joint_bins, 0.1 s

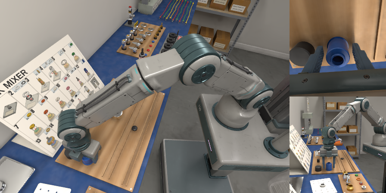R joints -20 53 -3 72 3 55 125, 661 203 25, 0 0 -100, -95 31 0, 54. Torso joints 530. Camera 499 431 641, -6 -66 -75, -100 -1 9

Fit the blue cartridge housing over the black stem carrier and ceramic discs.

128 128 128 128 128 128 128 74 128
